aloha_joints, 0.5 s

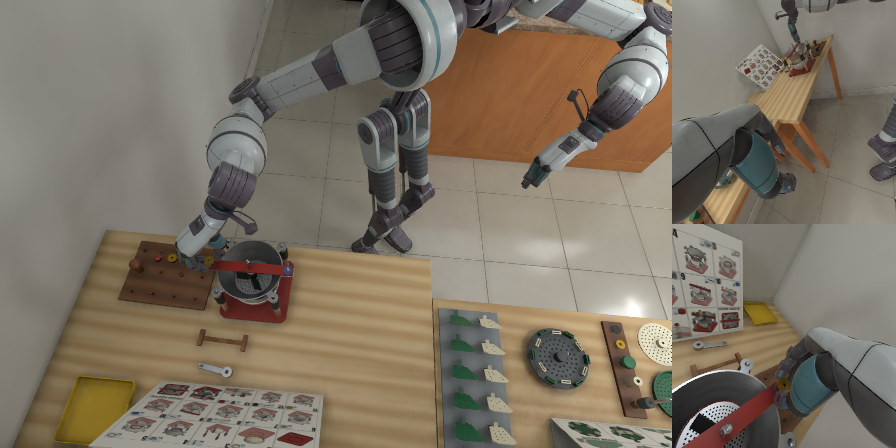R joints -37 24 75 124 26 -96 61, 42 -810 188, 2 0 -100, -21 -98 0, 16, tips 20 39 153, 34 76 154, 9 75 154. L joints 76 52 -75 133 85 -60 -15, 414 24 224, -3 -2 -100, 2 100 -2, 23, tips 21 -28 153, 22 -88 154, 9 -54 93. Torso joints 544. Base. Camera 552 -855 1113, -36 34 -87, 64 77 3
[1.334, 0.903, -1.310, 2.320, 1.483, -1.042, -0.258, 0.19, 0.021, -0.028, 0.153, 0.022, -0.088, 0.154, 0.009, -0.054, 0.093, -0.644, 0.427, 1.311, 2.161, 0.458, -1.673, 1.063, 0.14, 0.020, 0.039, 0.153, 0.034, 0.076, 0.154, 0.009, 0.075, 0.154, 0.544, 0.000, 0.000, 0.000]

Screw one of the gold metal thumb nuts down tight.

[1.336, 0.902, -1.309, 2.320, 1.484, -1.043, -0.258, 0.20, 0.021, -0.028, 0.153, 0.022, -0.089, 0.154, 0.009, -0.054, 0.093, -0.759, 0.386, 1.359, 2.132, 0.707, -1.370, 0.670, 0.17, 0.020, 0.037, 0.153, 0.034, 0.078, 0.154, 0.008, 0.078, 0.154, 0.544, 0.000, 0.000, 0.000]
